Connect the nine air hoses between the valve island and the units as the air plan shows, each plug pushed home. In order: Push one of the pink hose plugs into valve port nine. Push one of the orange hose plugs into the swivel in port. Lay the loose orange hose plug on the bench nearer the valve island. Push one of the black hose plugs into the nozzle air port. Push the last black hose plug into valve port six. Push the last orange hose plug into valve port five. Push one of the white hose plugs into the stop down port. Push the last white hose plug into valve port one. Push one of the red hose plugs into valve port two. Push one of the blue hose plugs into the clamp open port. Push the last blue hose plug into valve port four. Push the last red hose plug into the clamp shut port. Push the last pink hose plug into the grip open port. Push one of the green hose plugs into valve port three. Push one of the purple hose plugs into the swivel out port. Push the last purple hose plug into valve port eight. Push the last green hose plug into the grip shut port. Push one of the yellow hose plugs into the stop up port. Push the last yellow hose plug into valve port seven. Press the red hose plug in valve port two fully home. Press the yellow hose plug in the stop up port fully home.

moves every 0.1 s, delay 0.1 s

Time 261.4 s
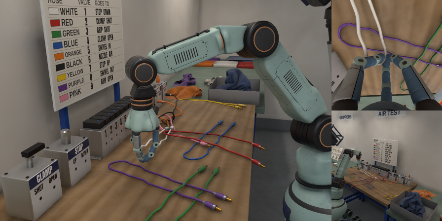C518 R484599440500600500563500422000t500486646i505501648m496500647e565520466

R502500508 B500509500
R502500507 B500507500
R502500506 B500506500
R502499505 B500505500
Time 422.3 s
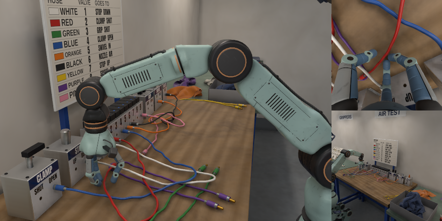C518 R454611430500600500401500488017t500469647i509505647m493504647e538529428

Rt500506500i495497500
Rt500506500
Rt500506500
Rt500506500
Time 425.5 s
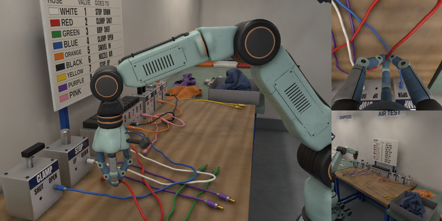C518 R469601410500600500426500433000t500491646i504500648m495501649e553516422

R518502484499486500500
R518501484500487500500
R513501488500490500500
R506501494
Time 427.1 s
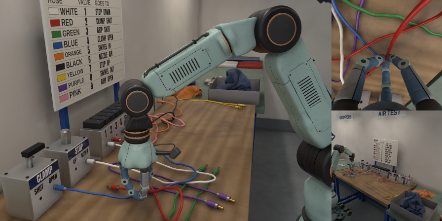C518 R483608407500600500445500416000t500491646i504500648m495501649e561511423

hold
Rt500513491i473487477m528486476
Rt500486500i507506501m494506501
Rt500486500
Rt500483501i507507500m496506499
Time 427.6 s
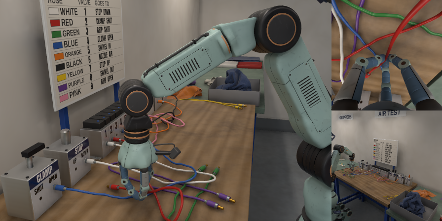C518 R483608407500600500445500416003t500485645i506501647m493501648e561511423

Rt500485501i503503499m500502498
Rt500489501m501500498
hold
hold
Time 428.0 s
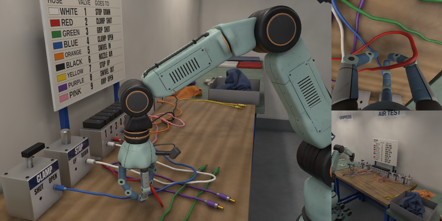C518 R483608407500600500445500416019t500468646i510505647m491505647e561511423

hold
Rt500505500i495498500m505497500
hold
Rt500505500i495497500m505497500
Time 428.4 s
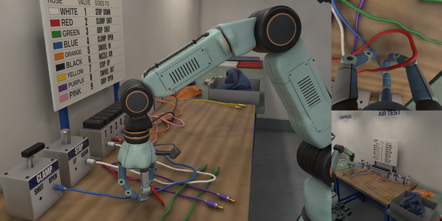C518 R483608407500600500445500416019t500467647i509505647m492505647e561511423

Rt500505500i494497499m506497499
Rt500505500i493497499m506497499
Rt500505500i493497499
Rt500505500i493497498
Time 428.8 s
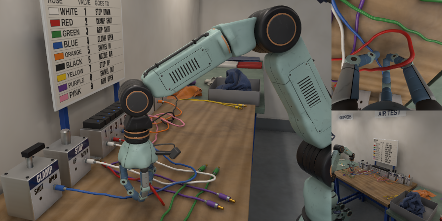C518 R483608407500600500445500416010t500475647i507503649m494501649e561511423

Rt500505500
Rt500505500
Rt500505500
Rt500505500
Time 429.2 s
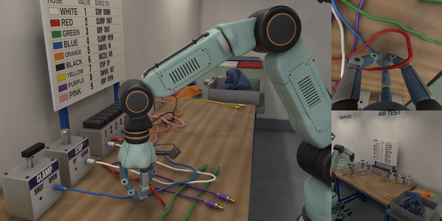C518 R483608407500600500445500416006t500480647i506501649m494501649e561511423

Rt500505500
Rt500505500
Rt500505500
Rt500505500
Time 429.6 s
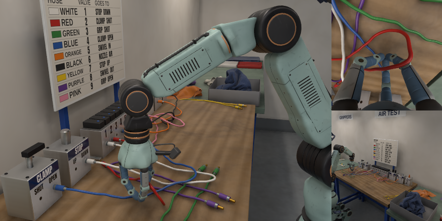C518 R483608407500600500445500416001t500487647i506501649m494501649e561511423

Rt500506499
R501500498t500506499
R503497489t500507499
R506494479t500507499
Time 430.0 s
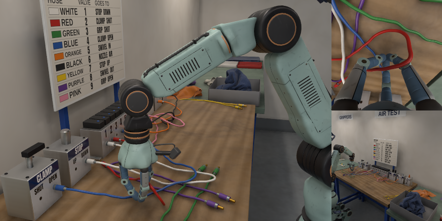C518 R483608407500600500445500416000t500490647i506502649m494502650e561511423

R508493474499500500500t500507499
R508493474t500508499
R508496475500501500500t500511494i484491490m516491490
R508500475500502500500t500521486i471483477m529483477
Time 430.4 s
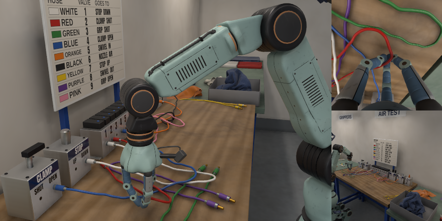C518 R487605395500600500445500416000t500493649i506504650m494504650e563510420

R508502475499503500500t500531476i461476461m539477461
R508503476499503500500t500533474i459476456m541476456
R509503476500503499500t500532476
R508502477500503499500
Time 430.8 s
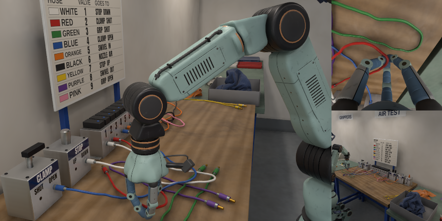C518 R490606385500600500442500419000t500496647i504504649m495503649e563510418

R505501486
hold
hold
hold
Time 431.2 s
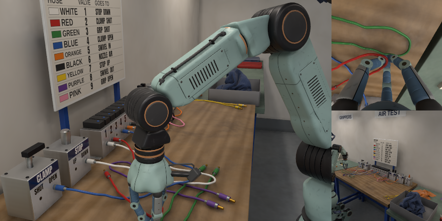C518 R492606380500600500440500420000t500495647i504504649m495503649e563510417

R502500493500502501500
R505500487500503501500
R507499485501503501500
R506500485501503501500i460476457
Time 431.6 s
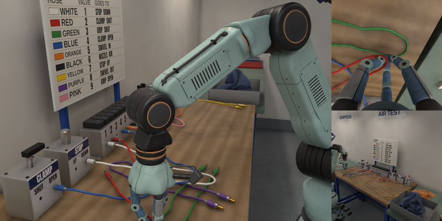C518 R493606377499600500438500421000t500495647i504504649m495503649e563510416

R504500488
hold
Rt500532475
hold
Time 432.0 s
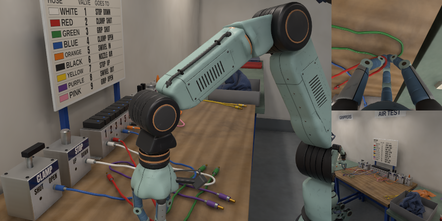C518 R494606375499600501437500422000t500495647i504503649m495503649e564510415

R502499496
R498496502
R494492509500501501500
R492491514
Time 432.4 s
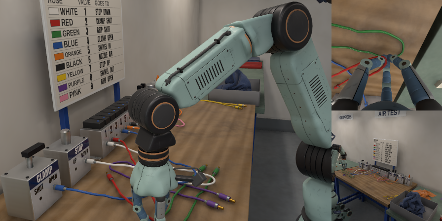C518 R493605377498600501437499422000t500495647i504503649m495503649e564510416

R492489516501499501500
R492480515501494500500
R493470513500490500500
R493466511500488500500
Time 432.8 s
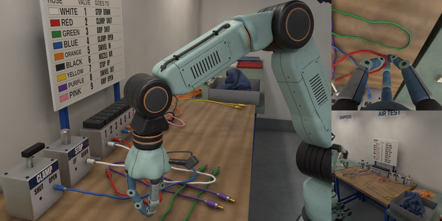C518 R490596383497600501444499417000t500495647i504504649m495503649e566509418

R494465511500487500500
R494466511500487500500
R494466511501487501500
R495467511501486501500
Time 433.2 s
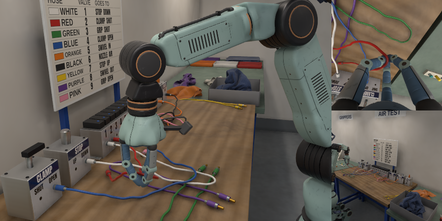C518 R487581388497600500461499408000t500495647i504504649m495503649e569507420

R496468511501485501500
R496468510500485501500
R496469509500486502500
R498481506501491501500
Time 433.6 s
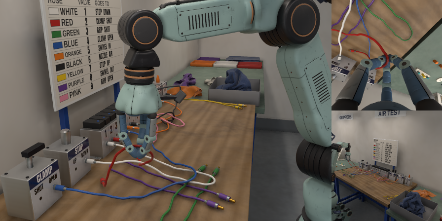C518 R485567392495600500482499402000t500495647i504504649m495503649e570507422

hold
R500500500500500500500
hold
R500500500
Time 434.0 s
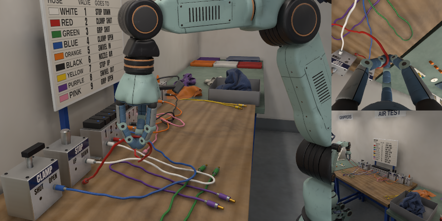C518 R485565393494600500485499401000t500495647i504504649m495503649e570507422

hold
R499493502501497500500
R498479506501490501500
R497477507500489502500
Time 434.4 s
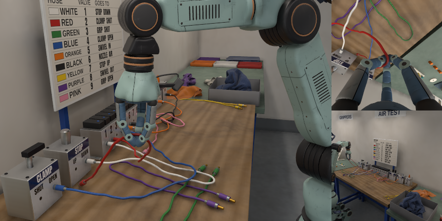C518 R485561394494600500492500400000t500495647i504504649m495503649e570507422

R499488504500495501500
hold
hold
hold
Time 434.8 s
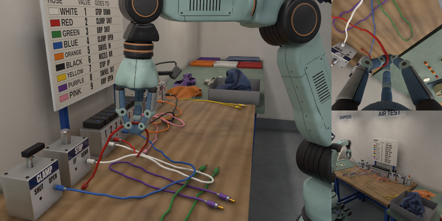C518 R484558395493600500496500400000t500495647i504504649m495503649e571507422

hold
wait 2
R510512499500501499500
R521524499500503499500
R526528499500504499500
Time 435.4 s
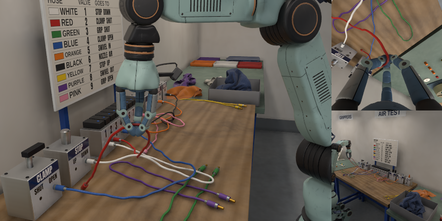C518 R487562395494600500495500400000t500495647i504504649m495503649e574505423

R526528498500504498500
R525528498500504498500
R524527499500504498500
R523527500500503498500
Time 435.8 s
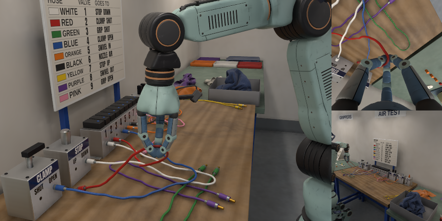C518 R498575394496600501489500401000t500495647i504504649m495503649e582503426

R520527500499503498500
R517526500499503498500
R517526500500503498500
R518526499500503499500
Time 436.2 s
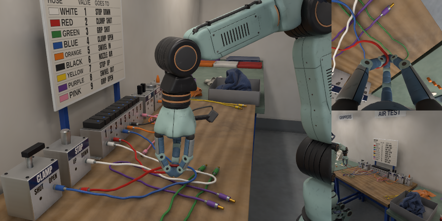C518 R506585395498600500485500401000t500495647i504504649m495503649e585502427

R517526499500503499500
R515525500500503499500
R514525500500503499500
R513525500
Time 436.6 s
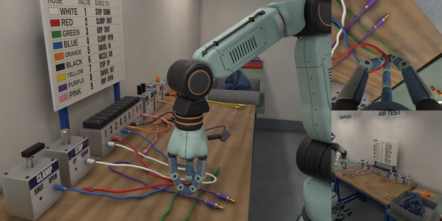C518 R513597394500600500481500402000t500495647i504504649m495503649e586502428

R512523501500502500500
R507514501
R502504500
hold
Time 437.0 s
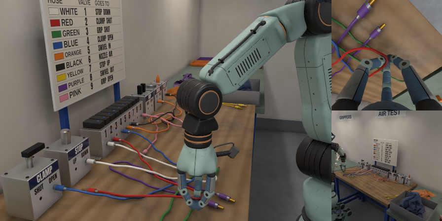C518 R518606395500600500478500403000t500495647i504504649m495503649e586502428

hold
Rt500503495i489493491m512493491
Rt500489499i509504501m492505501
Rt500486501
Rt500482503i508505500m492506500
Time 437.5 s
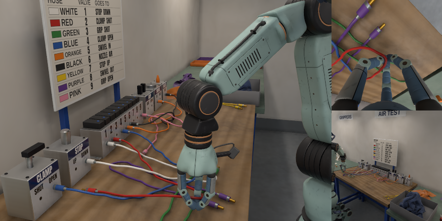C518 R518606394500600500478500403003t500489646i507504648m492503649e586502428

Rt500479503i508505500m492505500
Rt500479501i508505499m492505499
Rt500479500i508505499m492505499
Rt500479499i509505499m491505499
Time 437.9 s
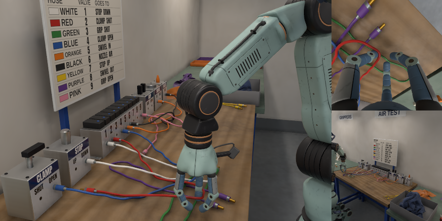C518 R518606394500600500478500403034t500464649i517510648m483510649e586502428

Rt500479498i511506500m490506500
Rt500486498i512507500m488507500
Ri513507500m487507500
Ri513508500m487507500
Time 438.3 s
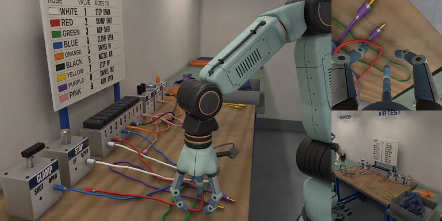C518 R518606394500600500478500403068t500441647i529517648m471517648e586502428

R500498500i514508499m487508499
R500487500i512507499m488507499
R500475500
R500469500m495503499
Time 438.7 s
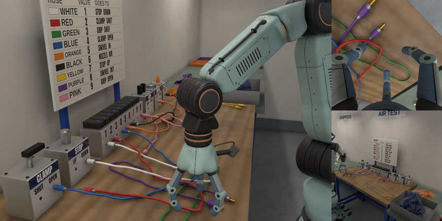C518 R518602395500600500478500403091t500440647i544526647m456525647e589502429

R500470500
R500482500
hold
hold
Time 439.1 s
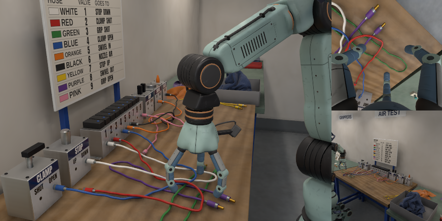C518 R518592395500600500478500403096t500440647i546527647m453527647e591501430

hold
Rt500513500i491495500m508495500
Rt500526500i487492501m514492501
Ri491495503m508495504
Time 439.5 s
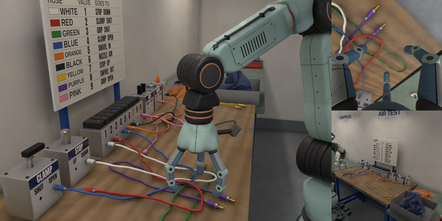C518 R518592395500600500478500403078t500452647i540523647m459524647e591501430

Ri491495503m508496504
Ri490494502m509495503
Ri488493500m513493500
Ri487492499m514492499
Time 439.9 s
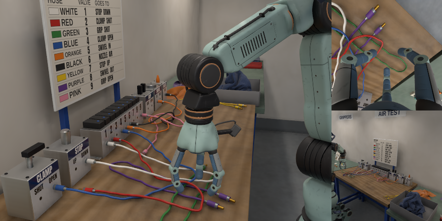C518 R518592395500600500478500403055t500466647i531518650m468519651e591501430

Ri486492498m514492498
Ri487492497m514492497
Ri489494498m514492497
Ri493496498
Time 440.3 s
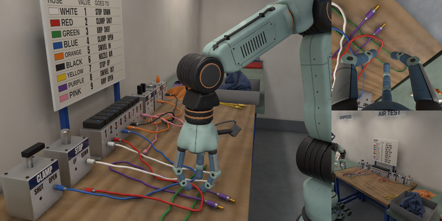C518 R518592395500600500478500403028t500466647i514508648m486508648e591501430

hold
R499499500
R493496502
R485494505500500502500
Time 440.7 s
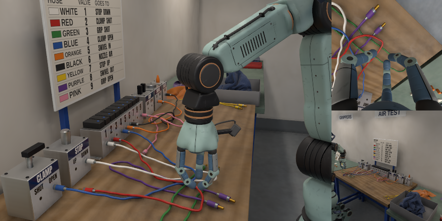C518 R517591395500600500478500403021t500466647i510506647m492505647e591501430

R471495511500500505500
R458497515501499508500
R450500518502499510500
R447502519502499512500
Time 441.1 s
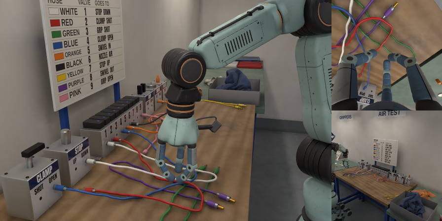C518 R500590401490599501479499402021t500466647i510506647m492505647e584502427

R447505519502499513500
R446507519502499513500
R447508519501499512500
R448509519501499513500
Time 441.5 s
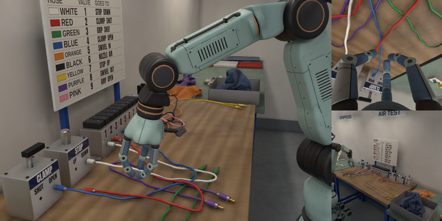C518 R479592408475597503480498402021t500466647i510506647m492505647e576504425

R449512519502500513500
R449515518502500512500
R455517515501499510500
R463518513501499508500
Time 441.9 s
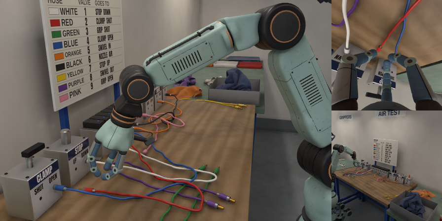C518 R455599416459591504482496402021t500466647i510506647m492505647e561511425

R477516508501500505500
R488514504
R496507501
R499503500500500501500
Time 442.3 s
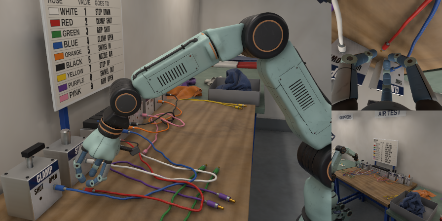C518 R448604419455589505482496402021t500466647i510506647m492505647e555515425

hold
hold
hold
R500504498500501499500
R499509497500502498500
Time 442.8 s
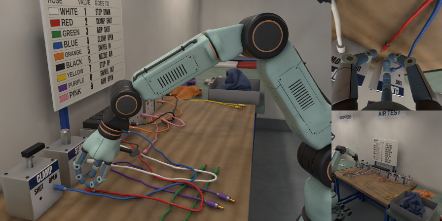C518 R448605419455589505482496402021t500466647i510506647m492505647e555515424

R498512497500503498500
R499511497499503498500
R500506498
hold
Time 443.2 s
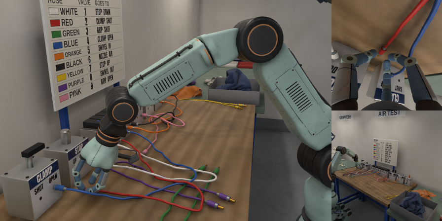C518 R447609417458590506478496403021t500466647i510506647m492505647e552517424

hold
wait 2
R499501500501501501500
R499501501501502502500
R499506500
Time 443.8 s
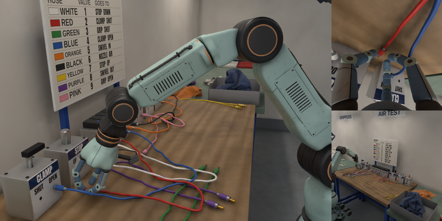C518 R447609417457590507477497403021t500466647i510506647m492505647e552517424

R500509500
R500509500
R500505500
hold
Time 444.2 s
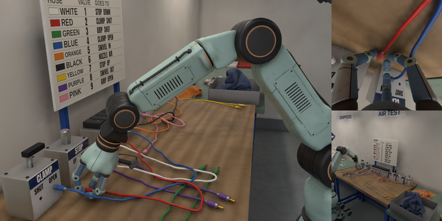C518 R447612417456590507476496403020t500466647i509506646m492505647e551517423

Ri502501501
Ri504501502
Ri505501503
Rt500506500i500500501
R500502500t500512500
R499504500t500512500
R499504501t500512500
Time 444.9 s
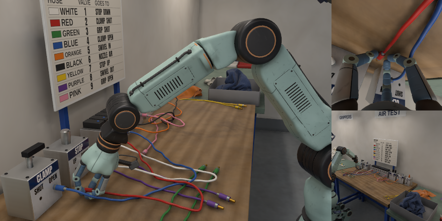C518 R447612417456590507477496403014t500474647i508505646m492505647e551517423

R499506500t500512500
R499508500t500505498i494495497m508495496
R499509499t500517491i479486485m523486484
R499510498t500527483i468479472m534479470
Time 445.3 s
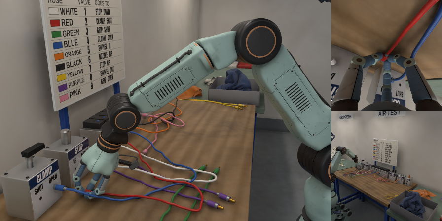C518 R447612418456589508477497403008t500481647i506506646m493505647e551518423

Ri469480472
Rt500528484i468480470m533480469
Rt500528484m533480468
hold
